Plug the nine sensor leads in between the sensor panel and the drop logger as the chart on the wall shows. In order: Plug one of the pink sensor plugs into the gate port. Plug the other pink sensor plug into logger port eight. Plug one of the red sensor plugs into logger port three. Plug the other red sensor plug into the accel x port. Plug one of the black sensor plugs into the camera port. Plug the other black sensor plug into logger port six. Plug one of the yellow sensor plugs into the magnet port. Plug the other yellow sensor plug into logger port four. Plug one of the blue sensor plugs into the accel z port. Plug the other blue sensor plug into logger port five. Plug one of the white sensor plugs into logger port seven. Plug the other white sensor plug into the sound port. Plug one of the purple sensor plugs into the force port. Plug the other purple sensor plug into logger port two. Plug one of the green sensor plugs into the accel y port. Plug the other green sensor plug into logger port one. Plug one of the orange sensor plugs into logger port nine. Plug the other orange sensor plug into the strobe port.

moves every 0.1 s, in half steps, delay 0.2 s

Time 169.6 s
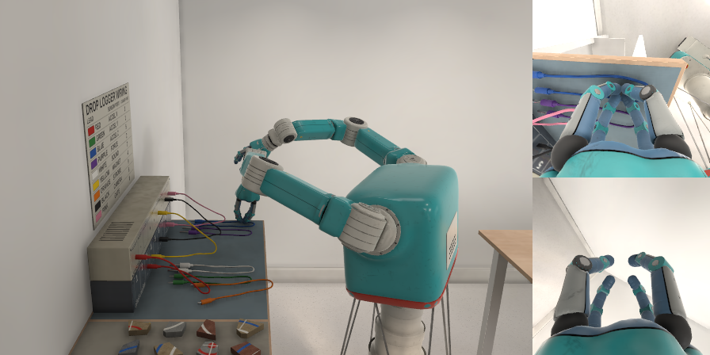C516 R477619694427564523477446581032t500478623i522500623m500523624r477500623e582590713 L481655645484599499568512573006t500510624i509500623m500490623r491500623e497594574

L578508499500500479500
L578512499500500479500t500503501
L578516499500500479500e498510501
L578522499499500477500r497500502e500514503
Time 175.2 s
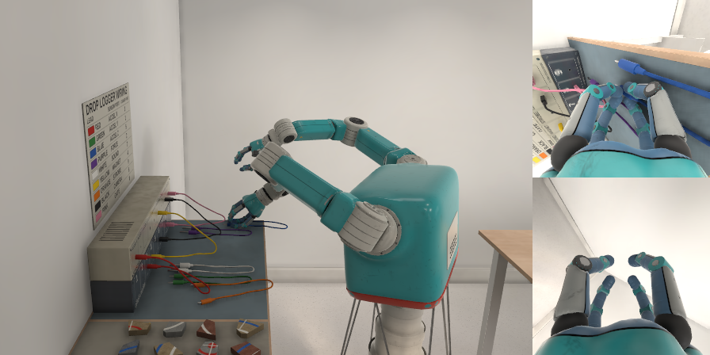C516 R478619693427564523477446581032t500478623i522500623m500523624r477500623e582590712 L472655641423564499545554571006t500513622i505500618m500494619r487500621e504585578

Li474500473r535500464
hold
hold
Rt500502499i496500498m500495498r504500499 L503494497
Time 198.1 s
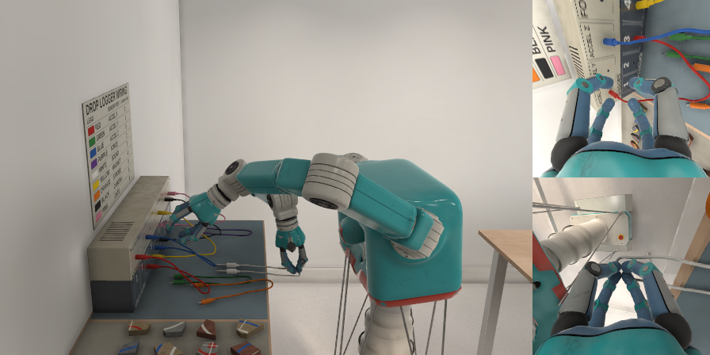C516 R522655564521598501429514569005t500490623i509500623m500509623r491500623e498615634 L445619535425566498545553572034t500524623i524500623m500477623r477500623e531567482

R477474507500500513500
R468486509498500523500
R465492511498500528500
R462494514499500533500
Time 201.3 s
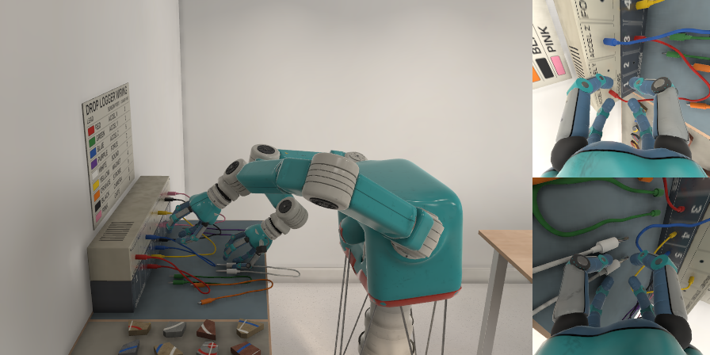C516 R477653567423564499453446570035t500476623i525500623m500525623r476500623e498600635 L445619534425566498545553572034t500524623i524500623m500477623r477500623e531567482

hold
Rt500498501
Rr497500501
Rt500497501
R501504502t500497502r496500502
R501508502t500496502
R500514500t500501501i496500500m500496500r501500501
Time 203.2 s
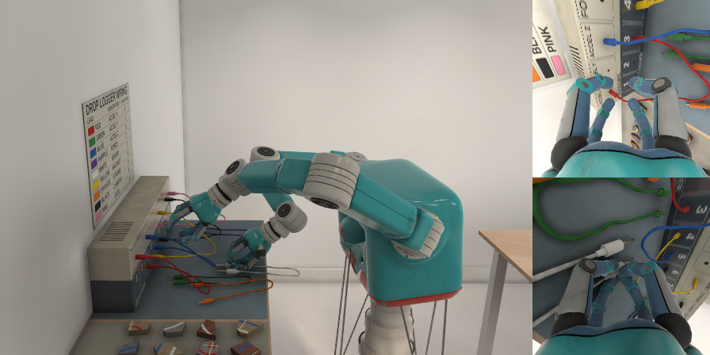C516 R477654566423564499453446570005t500485622i505500616m500504616r487500621e498601634 L445619535425566498545553572034t500524623i524500623m500477623r477500623e531567482

R501492502 Lt500498499i497500499m500503499r503500499
R504476505 Lt500493497i490500496m500510496r510500496
R503456516500506497500t500530477i472500475m500474475r538500464 Lt500497499i496500499m500504499r504500499
R502444530498512491500t500526483i478500483m500479483r533500473 Lt500494498i490500496m500509496r510500496
R497444549497518484500t500524484i479500485m500481485r531500476 Lt500503502i505500502m500495502r495500502
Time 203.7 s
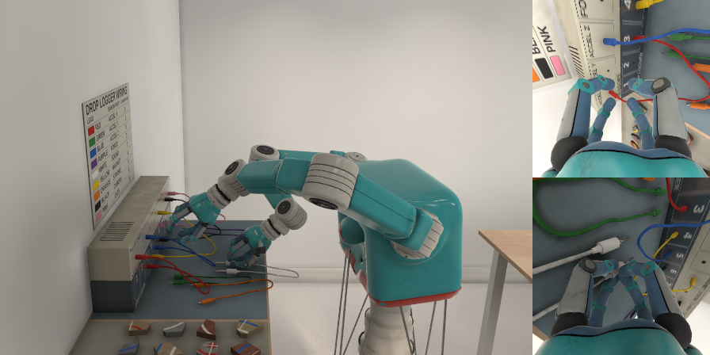C516 R477652567424565499453446570005t500485622i505500616m500504616r487500621e498600635 L445619534425566498545553572025t500520621i519500621m500481621r481500621e531567482

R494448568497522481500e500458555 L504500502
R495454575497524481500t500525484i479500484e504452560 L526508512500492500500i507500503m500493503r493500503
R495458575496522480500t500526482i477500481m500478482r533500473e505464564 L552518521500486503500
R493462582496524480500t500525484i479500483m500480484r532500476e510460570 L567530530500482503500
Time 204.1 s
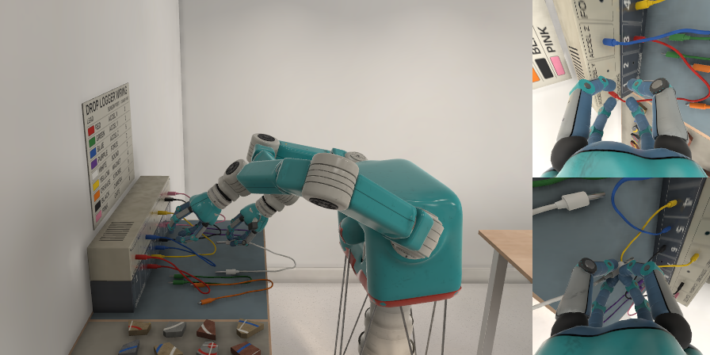C516 R476640580433573508458453578006t500485622i506500617m500504617r487500621e498592644 L446619535425566498545553572028t500521623i520500622m500480622r480500622e531567481

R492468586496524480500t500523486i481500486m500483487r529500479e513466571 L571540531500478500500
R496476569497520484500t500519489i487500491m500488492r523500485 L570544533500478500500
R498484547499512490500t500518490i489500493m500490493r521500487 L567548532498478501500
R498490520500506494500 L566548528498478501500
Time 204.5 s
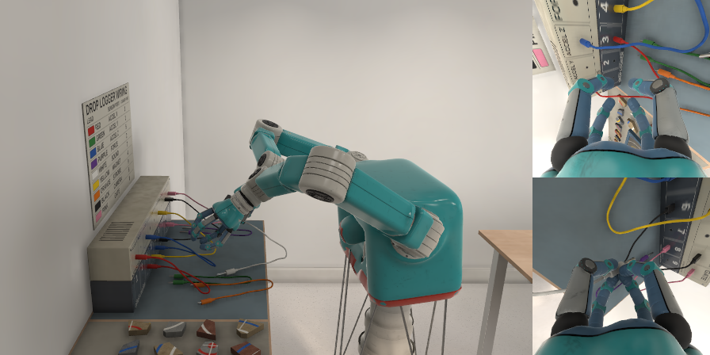C516 R475633598446583516466461586006t500485622i506500617m500504617r487500621e500584660 L461627541426565487533553578031t500522623i522500623m500478623r478500623e530565486

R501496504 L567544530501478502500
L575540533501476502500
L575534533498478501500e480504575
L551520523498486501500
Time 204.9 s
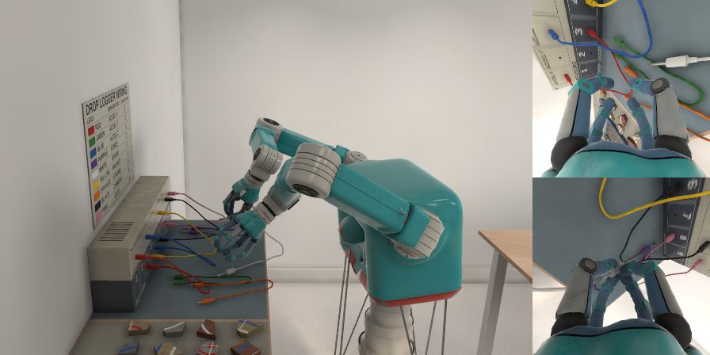C516 R475632602450585518468463587007t500484623i506500618m500504617r487500622e501583665 L478639548429564473517554583031t500522623i522500623m500478623r478500623e523567501

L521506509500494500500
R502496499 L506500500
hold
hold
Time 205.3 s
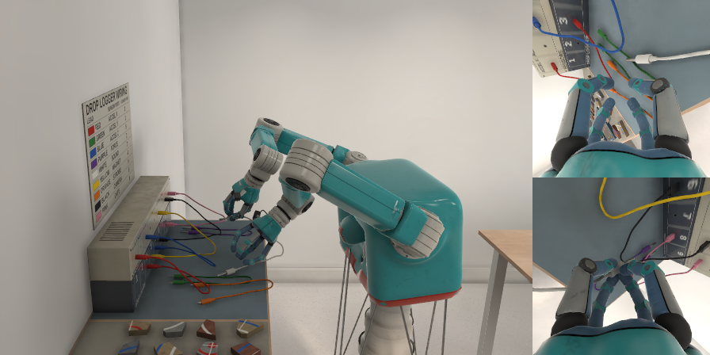C516 R475632602450585518468463587007t500484623i506500618m500504617r487500622e501583664 L484642551430564468511554583031t500522623i522500623m500478623r478500623e521567508

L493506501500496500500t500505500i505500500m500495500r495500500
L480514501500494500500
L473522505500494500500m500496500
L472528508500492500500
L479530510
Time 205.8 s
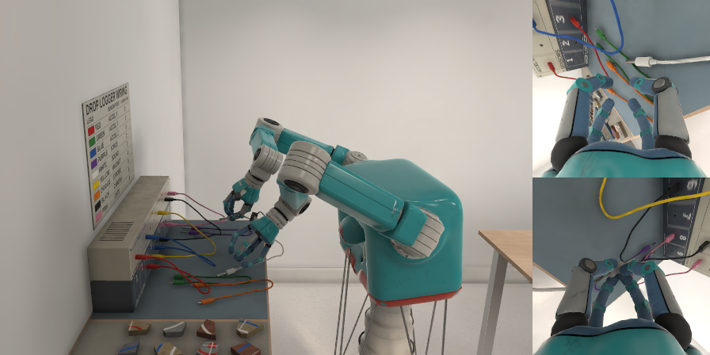C516 R475632602450585518468463587007t500484623i506500618m500504617r487500622e501583664 L482644551431564466509554583037t500526623i525500623m500475623r475500623e520569509

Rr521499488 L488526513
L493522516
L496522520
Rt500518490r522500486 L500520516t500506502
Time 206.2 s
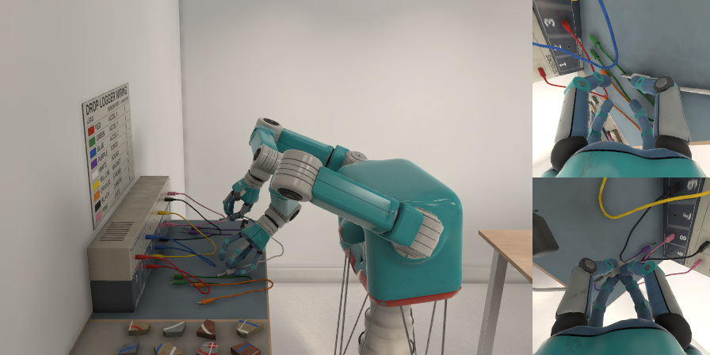C516 R475632602450585518468463587007t500484623i506500618m500504617r487500622e501583664 L477650553433564463506554584038t500524622i527500623m500473623r473500623e517574513

L502512509t500507503
Lt500502501
Lr496500501
Lr495500502
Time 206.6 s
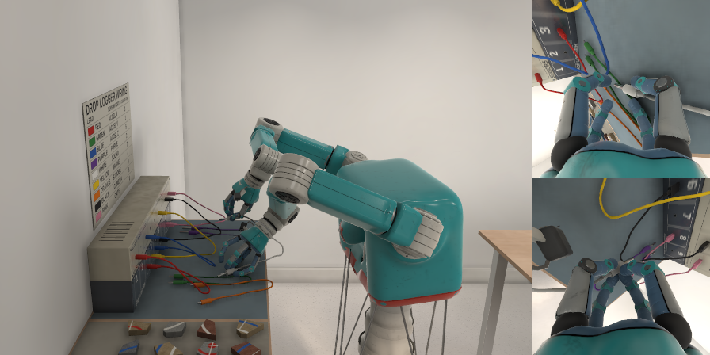C516 R475632602450585518468463587007t500484623i506500618m500504617r487500622e501583664 L476653556433564463506555583040t500526623i527500623m500473623r476500622e515577517

hold
Lt500503501r494500502
L501500504
L501498507r493500502
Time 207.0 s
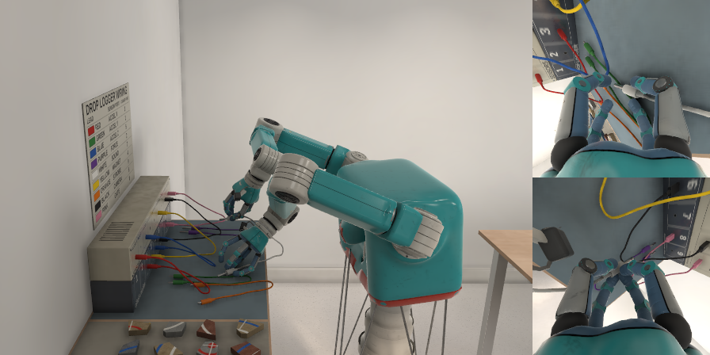C516 R475632602450585518468463587007t500484623i506500618m500504617r487500622e501583664 L476653557433564463506555583039t500526623i527500623m500473623r476500622e515577517

L501506507r493500502
L502514506t500497500i496500500m500504500r501500501
L503518503t500488500i488500500m500511500r510500501
L501518502t500489500m500511500r510500501
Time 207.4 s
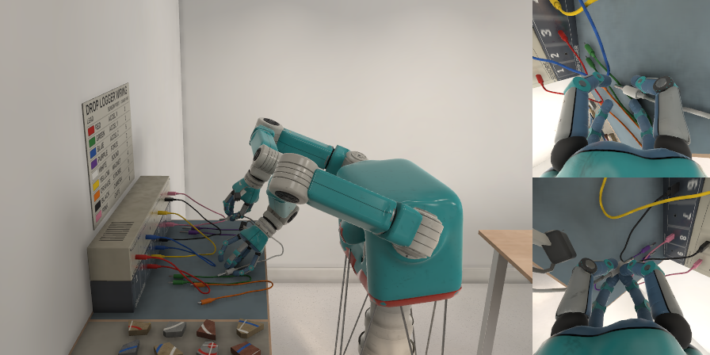C516 R475632602450585518468463587007t500484623i506500618m500504617r487500622e501583664 L476653557432564463506555583040t500526623i527500623m500473623r475500623e515577518

Lt500490501i488500500m500512500r509500501
Lt500493497i489500495m500511495r508500496
Lt500478487i471500481m500528481r528500481
Lt500467474i461500463m500538464r541500462
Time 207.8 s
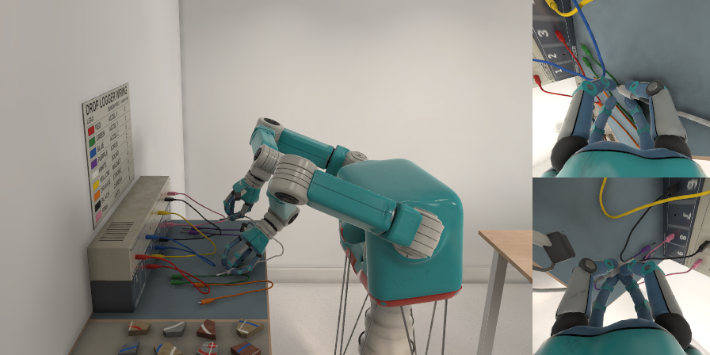C516 R475632602450585518468463587007t500484623i506500618m500504617r487500622e501583664 L477654558433564463506555583020t500517624i517500623m500483623r485500623e515578518

L499508498t500465472i466500466m500533467r542500459
Li470500470m500532469r542500458
Lr542500457
Li471500470
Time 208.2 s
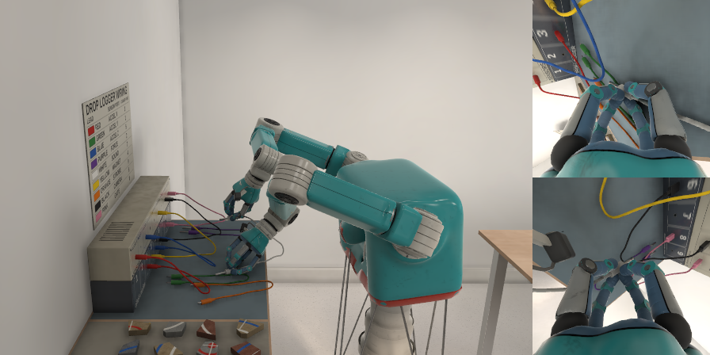C516 R475632602450585518468463587007t500484623i506500618m500504617r487500622e501583664 L477654558433564463506555583007t500514623i503500616m500494617r487500622e515578518

hold
Lt500467474i472500471m500531470r541500459
hold
Lt500468474i472500472m500530471r541500460
Lt500469475i473500473m500530472r540500461
L499506498t500477483i481500484m500521483r532500474
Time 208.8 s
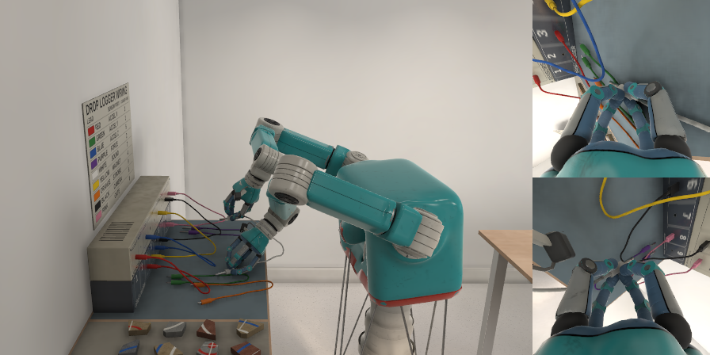C516 R475632602450585518468463587007t500484623i506500618m500504617r487500622e501583664 L477654558433564463506555583006t500514623i503500617m500494617r487500622e515578518

L499504498t500494495i502500499m500501499r510500492
L499500498t500508500i519500506m500484505r492500500
L499496498t500510501i521500506m500482505r488500501
L500494500t500509501i517500505r486500502
L502496499t500508501r486500502
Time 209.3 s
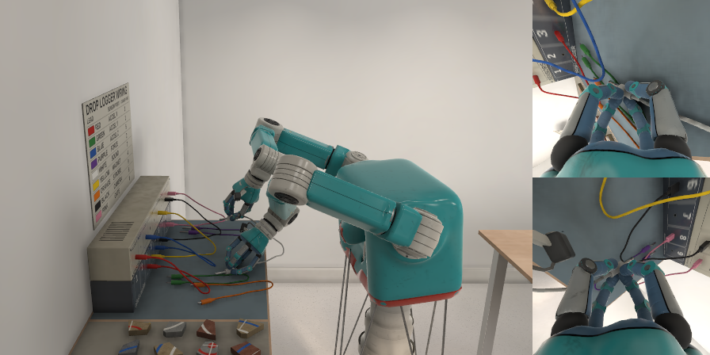C516 R475632602450585518468463587007t500484623i506500618m500504617r487500622e501583664 L477654558433564463507555584013t500517622i507500618m500491619r486500621e515578518

Lt500507501r487500502
hold
Lr489500503
Lr489500503
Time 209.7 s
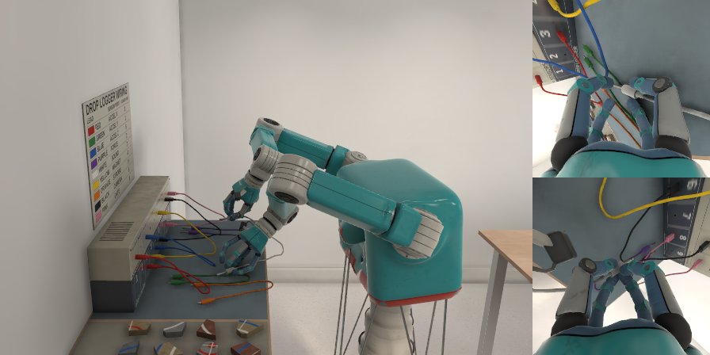C516 R475632602450585518468463587007t500484623i506500618m500504617r487500622e501583664 L476653558433564463506554584035t500524622i523500623m500476623r479500621e515578518

Lt500504502r489500503
Lt500503502r488500503
L504502499500496500500
L504500502500486500500r488500503
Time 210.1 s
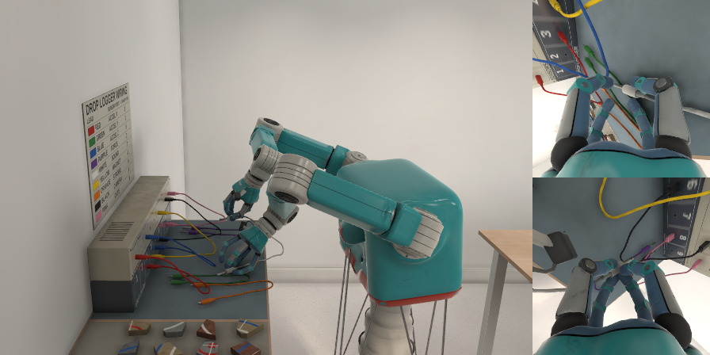C516 R475632602450585518468463587007t500484623i506500618m500504617r487500622e501583664 L476653558432564463506554584036t500525623i524500623m500476623r477500622e515577518

L502498506500476500500r488500503
L502502506502480499500t500502501r489500503
L504506505502486499500t500500501
L503514503r491500503
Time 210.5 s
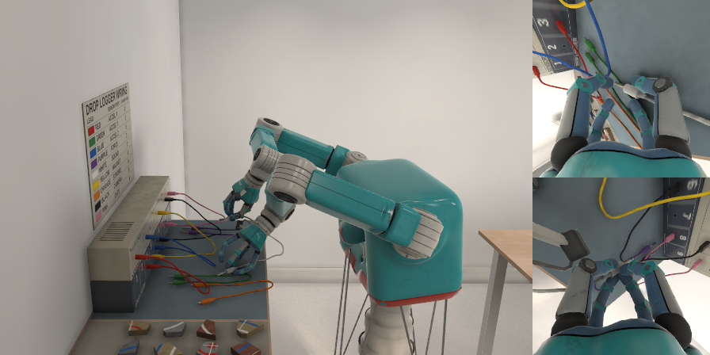C516 R475632602450585518468463587007t500484623i506500618m500504617r487500622e501583664 L476653558437564455496555584038t500527624i524500623m500476623r474500623e515578521

L503520503t500495500i496500500m500503500r498500502
Lt500487499i488500500m500511500r510500501
L501518502t500488499m500511500r511500500
Lt500494500i495500500m500511500r508500501
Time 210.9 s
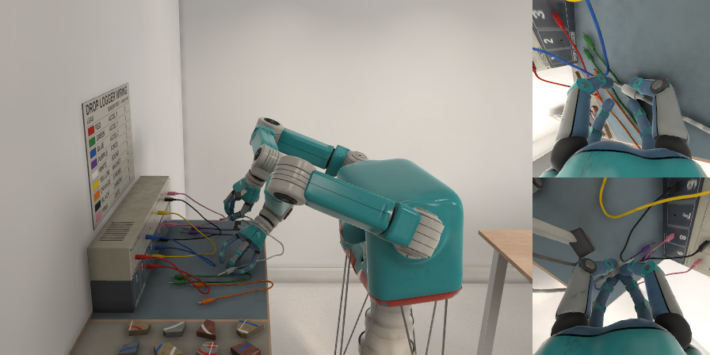C516 R475632602450585518468462587007t500484623i506500618m500504617r487500622e501583664 L477653558439564453493555583032t500522624i522500623m500477623r478500623e514580523

Lt500501500i495500500m500505500r496500501
L497510500t500491496i490500496m500508496r509500496
Lt500478487i473500482m500524483r526500483
Lt500469478i464500467m500534469r537500469
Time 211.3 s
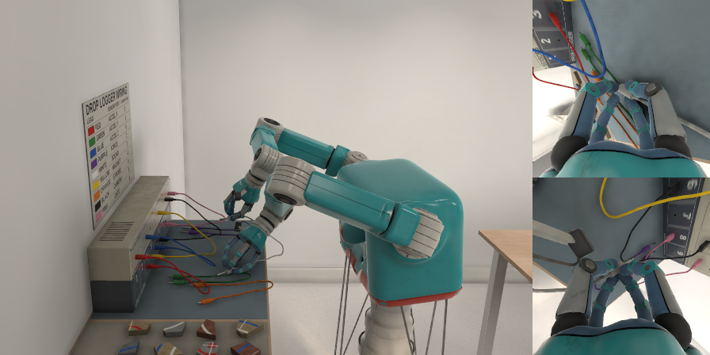C516 R475632602450585518468463587007t500484623i506500618m500504617r487500622e501583664 L477654559440564453493555583016t500516624i513500623m500487623r485500623e514580523

Lt500469477i470500471r537500468
Lt500471479i474500476m500527476r536500470
Li475500477m500526477
Lr535500471
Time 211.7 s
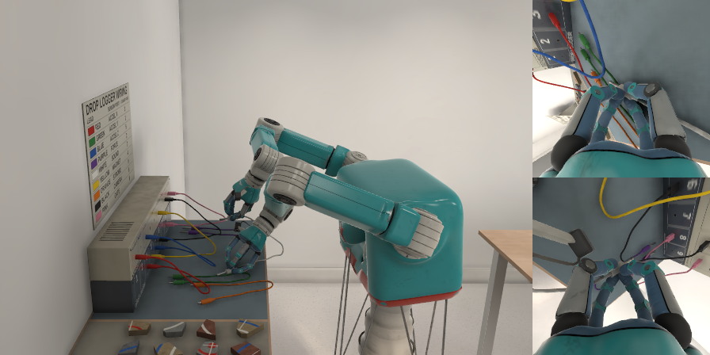C516 R475632602450585518468463587007t500484623i506500618m500504617r487500622e501583664 L477654559440564453493555583006t500514623i503500618m500494618r486500622e514581523

hold
hold
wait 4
R498500523501494504500 L500488500
R495502541502488509500 L503472500
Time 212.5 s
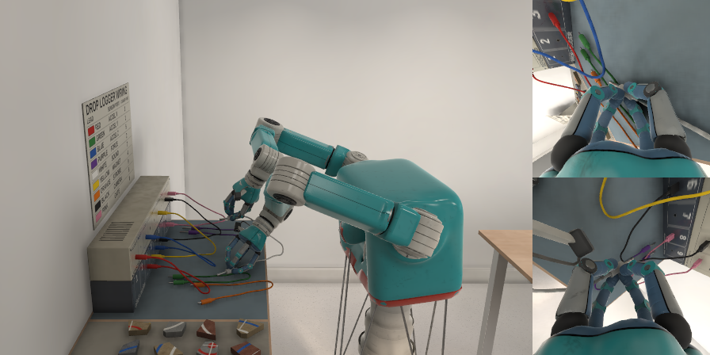C516 R475632602450585518468463587007t500484623i506500618m500504617r487500622e501583664 L477654559440564453493555583006t500514623i503500618m500494618r486500622e514581523

R497502537502480514500 L505472503500504503500t500473480i476500478m500526478
R501502517503474519500 L510482505500508503500
R502502506504472520500 L511492504500514500500t500473481i476500479r535500472
R501504504503470521500 L510498502500522500500
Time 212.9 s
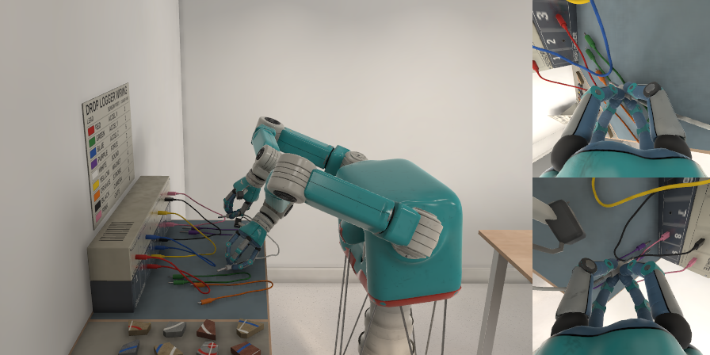C516 R474633608441580513462459583007t500484623i506500618m500504617r487500622e502584674 L477650559438564454495555584006t500513623i503500618m500494618r486500622e515577522

R501504502503470521500 L511498504500528500500
R503504500503472519500 L512498505500534500500e508482475
R503502497502478514500 L511498504500536500500
R503500495502484512500 L511498501500538500500
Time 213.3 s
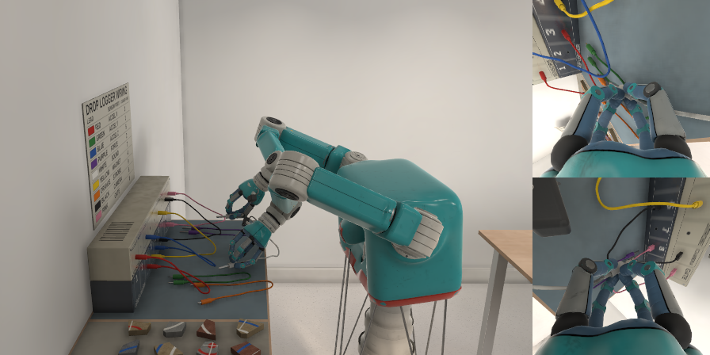C516 R474634608428570500451450572007t500484623i506500618m500504617r487500622e504585680 L479650560431564466510554583006t500513623i503500618m500494618r485500622e516575518

R502500496501492507500 L511498501500538500500
L510498502500534500500t500474481i477500479m500525479
L508498504500528500500
L507500502500522500500
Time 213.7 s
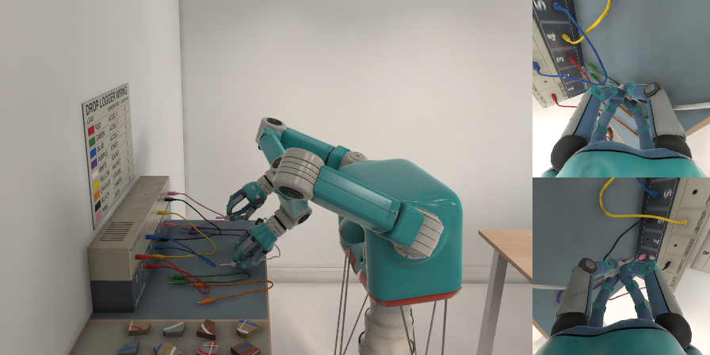C516 R474634607424564493448446566007t500484623i506500618m500504617r487500622e504586682 L481650561424564487533554577006t500513623i503500618m500494618r485500622e518572509

L503504500500512500500
L503510500
L501514502
L501514502t500480487i481500485m500520485r528500481
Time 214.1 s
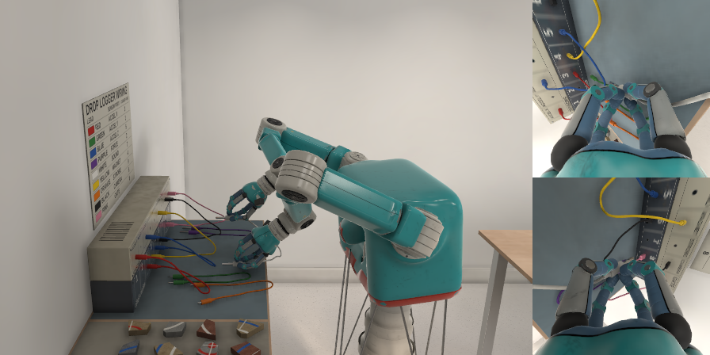C516 R474634607424564493448446566007t500484623i506500618m500504617r487500622e504586682 L482651562423564497543554572006t500513623i503500618m500494618r485500622e518573506

L502508499t500493497i493500496m500508496r511500495
Lt500501500i501500500m500499500r499500500
L502500499t500502500i502500500m500498500r498500500
Lt500502499i503500499m500498499r496500500
